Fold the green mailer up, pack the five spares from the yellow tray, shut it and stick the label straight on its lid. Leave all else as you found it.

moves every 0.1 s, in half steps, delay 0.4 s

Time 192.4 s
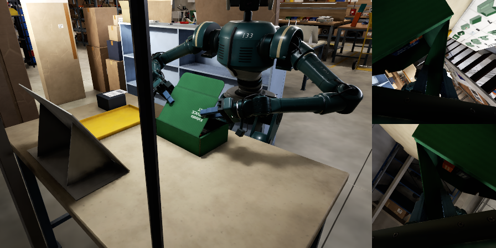C526 R489600498546530416549570551026e460581619 L517599471414530540451430448023e639579456

hold
R500500500
R500498500500500500497
R499498499500500500496
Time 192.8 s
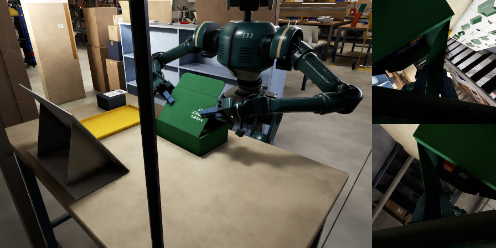C526 R489600497545530416549571551021e460580619 L517599471414531541451430448023e640579456

R499496499500502500491 L499500499499500501514
R497496497 L501502499
R499500499500502500495 L507504496500500500522
R500500500500500500495 L516506491500502500500
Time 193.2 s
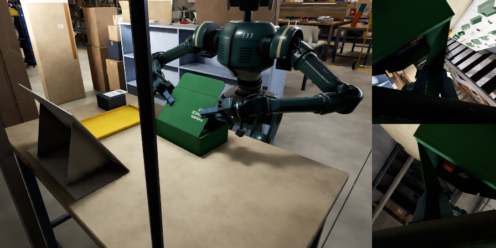C526 R489600497545530416549570551014e460580618 L517600471414531541451430449023e639579456

L525506482
L538504467
L551496452501498499505
L558478442500492494500
